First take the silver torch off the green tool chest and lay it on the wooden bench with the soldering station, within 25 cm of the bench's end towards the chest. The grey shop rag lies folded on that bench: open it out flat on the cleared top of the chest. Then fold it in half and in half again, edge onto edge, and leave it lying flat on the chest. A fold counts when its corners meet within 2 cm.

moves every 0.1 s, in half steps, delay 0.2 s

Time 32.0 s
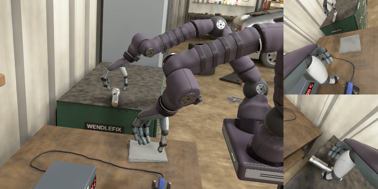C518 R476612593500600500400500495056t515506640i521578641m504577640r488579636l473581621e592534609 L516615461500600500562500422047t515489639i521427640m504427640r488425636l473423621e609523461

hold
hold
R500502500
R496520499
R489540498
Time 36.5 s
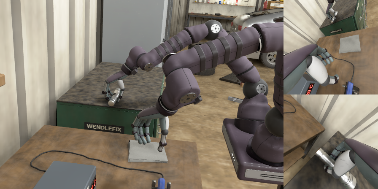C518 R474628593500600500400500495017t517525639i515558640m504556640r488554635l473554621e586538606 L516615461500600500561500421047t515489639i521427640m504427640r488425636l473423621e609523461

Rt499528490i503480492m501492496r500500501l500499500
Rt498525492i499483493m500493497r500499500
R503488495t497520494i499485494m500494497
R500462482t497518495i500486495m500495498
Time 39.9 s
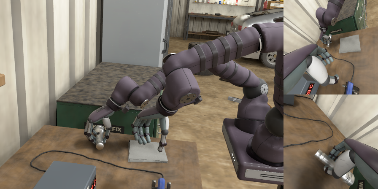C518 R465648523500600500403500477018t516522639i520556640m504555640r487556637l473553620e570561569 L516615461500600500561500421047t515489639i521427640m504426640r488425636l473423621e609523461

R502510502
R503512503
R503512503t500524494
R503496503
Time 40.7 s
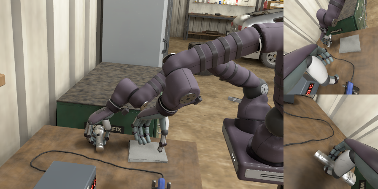C518 R465650523500600500403500477018t516522640i520555640m504555640r487555636l473553620e570562568 L516615461500600500561500421047t515489639i521427640m504426640r488425636l473423621e609523461

hold
R502498502498500500500t500514497i500491496m500497498r500499500
Rt500501500i500499500m500499500r500499500l501500500
Rt500498500i500502500m500502500r500502500l501502500
Rt500497500i500504500m500504500r500504500l501504500
Rt500493500i500510500m500512500r500511499l501508500
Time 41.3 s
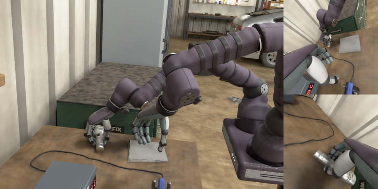C518 R465650523500600500403500477020t516521640i520556640m504555640r487555637l473554621e570561568 L516615461500600500561500421047t515489639i521427640m504426640r488425636l473423621e609523461

Ri500510500r500512499l500514500
Rl499512500
Rt499500500i500502500r500503500l499508500
Rt499503500l499503500
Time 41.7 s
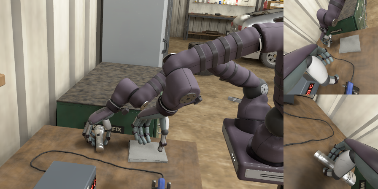C518 R465650523500600500403500477036t516514640i520565640m504566640r487565636l474563621e570561568 L516615461500600500561500421047t515489639i521427640m504426640r488425636l473423621e609523461

hold
Ri501500500
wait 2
R512468497t500494499i500506500m500506500r500506500l500506500
R521436493t500493499
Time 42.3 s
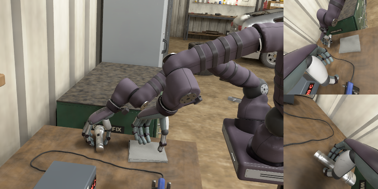C518 R465650523500600500403500477037t515516640i521568640m504568640r487568636l473571621e570561568 L516615461500600500561500421047t515489639i521427640m504426640r488425636l473423621e609523461

R532410487500492500500t500495500
R541410483500482500500t500499500
R545436480500468500500
R545464480500458500500
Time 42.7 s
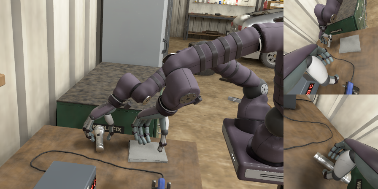C518 R468642521500600500403500477049t515510639i521573640m504573640r487574636l473576621e572556569 L516615461500600500561500421047t515489639i521427640m504426640r488425636l473423621e609523461

R545488480500454500500
R545494482500452500500
R545494480500452500500
R545494482500452498500
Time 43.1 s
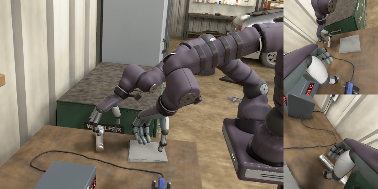C518 R476634517500600500411500453048t515510639i521574640m504574640r487574636l473577621e574550579 L516615461500600500561500421047t515489639i521427640m504426640r488425636l473423621e609523461

R545494480500452498500
R545496482500454498500
R545496480498452500500
R545494482498452500500
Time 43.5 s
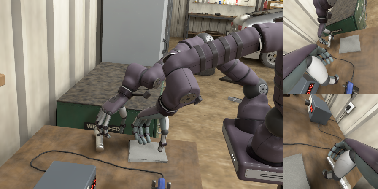C518 R482634514500600500426500433048t515510639i521574640m504574640r487574636l473577621e573551585 L516615461500600500561500421047t515489639i521427640m504426640r488425636l473423621e609523461

R545494480500452500500
R545494480500454498500
R545496480500454498500
R543496482500454498500
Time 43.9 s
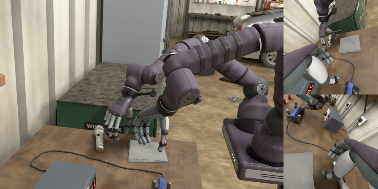C518 R490633510499600500450500413048t515510639i521574640m504574640r487574636l473577621e570556593 L516615461500600500561500421047t515489639i521427640m504426640r488425636l473423621e609523461

R543496482500454500500
R543496482500454500500
R539498483500458500500e480538504
R533502484500464498500
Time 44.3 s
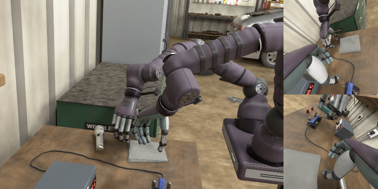C518 R497633507500600500472500404048t515510639i521574640m504574640r487574636l473577621e567560595 L516615461500600500561500421047t515489639i521427640m504426640r488425636l473423621e609523461

R526518490500474498500
R519532494500482500500
R514530497500490500500
hold
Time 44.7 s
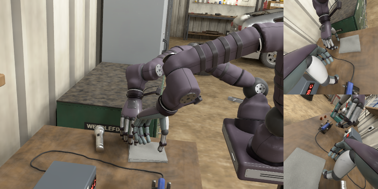C518 R503634503500600500496500400048t515510639i521574640m504574640r487574636l473577621e564566595 L516615461500600500561500421047t515489639i521427640m504426640r488425636l473423621e609523461

hold
hold
hold
R502520502500498500500
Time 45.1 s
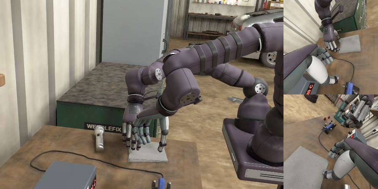C518 R504637503500600500499500400048t515510639i521574640m504574640r487574636l473577621e564567595 L516615461500600500561500421047t515489639i521427640m504426640r488425636l473423621e609523461

R503542503
R503558503
R501554504
R502544502498500500500
R502534502
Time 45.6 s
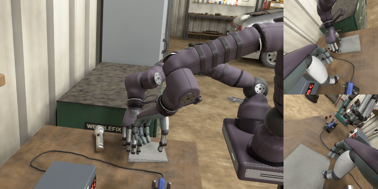C518 R504643503500600501500501400048t515510639i521574640m504574640r487574636l473577621e563570595 L516615461500600500561500421047t515489639i521427640m504426640r488425636l473423621e609523461

R502520502
hold
Rt500502500i500498500m500499500r500494500l500495500
Rt500508500i500495499m500498500
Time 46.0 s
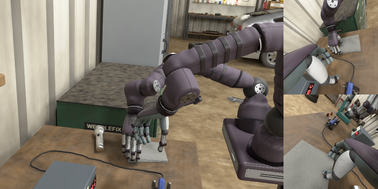C518 R503649503500600500500500400048t515510639i521574640m504574640r487574636l473577621e562572595 L516615461500600500561500421047t515489639i521427640m504426640r488425636l473423621e609523461

Rt501514499i499492498m500496499
Rt500513499m500496499r500498500l500497500
Rt500508500i500497500m500496500r500497500l500496500
Rt500504500i500498501m500497500r500495500l500495500
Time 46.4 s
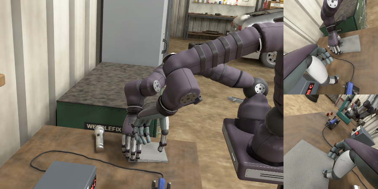C518 R503649503500600500500500400041t515514639i521569639m504571640r487569636l473572621e562572595 L516615461500600500561500421047t515489639i521427640m504426640r488425636l473423621e609523461

Rt501511499i500494500m500495500l500495500
Rt501517497i500490498m500493499r500496500l500496500
Rt501518496i500490498m500493499r500497500l500497500
Rt501514496i500491498m500494499r500495500l500495500
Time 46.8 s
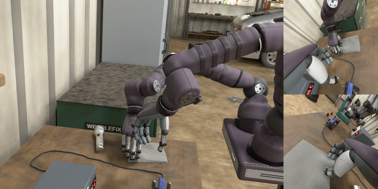C518 R503649503500600500500500400030t515521639i521564640m504567640r487564636l473567621e562572595 L516615461500600500561500421047t515489639i521427640m504426640r488425636l473423621e609523461

Rt501511498i499493499m500494500r500494500l500495500
Rt501508499i499494499m500495500r500494500l500494500
Ri500493499m500496500l500496500
Rt501509497i500492498m500496499r500496500l500496500
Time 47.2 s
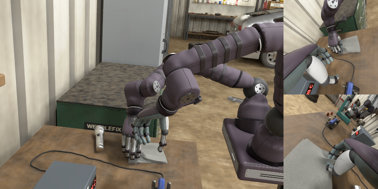C518 R503650503500600500500500400006t516536636i521555638m504558639r487558636l473561621e562573595 L516615461500600500561500421047t515489639i521427640m504426640r488425636l473423621e609523461

Rt501510497i500491498m500495499r500496500l500496500
Rt501511497
Ri499491497r500498500l500498500
R505498503t501512496i499491497m501496499r500498500l500498500 L501498504
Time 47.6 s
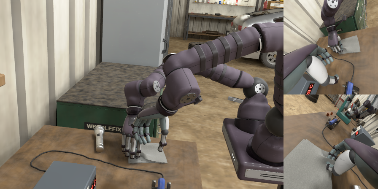C518 R503649503500600500500500400002t516536637i521553639m504554639r487552636l473555621e562573595 L516615461500600500561500421047t515489639i521427640m504426640r488425636l473423621e609523461

R512476510500504498500i499490497 L492506520500510500500
R522446518500508498500t501513496 L479516542500522500500
R535420529500516500500m500496499r500499500l500499500 L465528565500534500500
R545414537500524500500t501514496i499490497r500498500l500498500 L456534579500542500500
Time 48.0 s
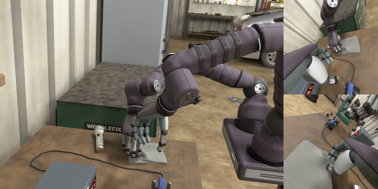C518 R504648504500600500499500400001t516536637i521552640m505552639r487550636l473552621e562572596 L515615462500600500559500419047t515489639i521427640m504426640r488425636l473423621e609523461

R558438547502534500500i499489496m500495498 L456538586500546500500
R565468553502540500500t501515495m500495498l500498500 L454540588500546500500
R570494558502544500500t501516495i499489496m500494498r500498500 L464544588500544500500
R570502556500544500500 L476546585500544500500
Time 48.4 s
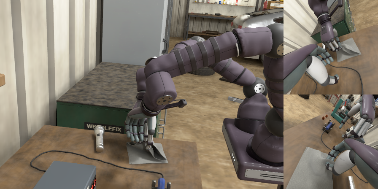C518 R512636510500600500484500401001t516535638i521552640m504552640r487548636l473550621e570557603 L508621475500600500538500408047t515489639i521427640m504426640r488425636l473423621e598527462

R565504553500540498500i499488496l500499500 L491546578500540502500
R558504547500536500500t502517494i498488495m500494498 L498542572500536502500
R548504540500530500500i498488495r501499500l500498500 L501538561500528502500
R540502532500524500500t502518494i498488495 L501530551500524500500
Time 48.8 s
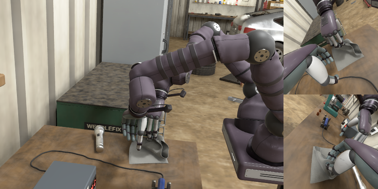C518 R524636520501600500458500409001t515535639i521551641m504551640r487546636l473549621e587536605 L504630490500600500511500401047t515489639i521427640m504426640r488425636l473423621e584534466

R526500523500516500500i499487495m500494497r500499500 L501520533500516500500
hold
Rm501493497r500498500
Rm501493497
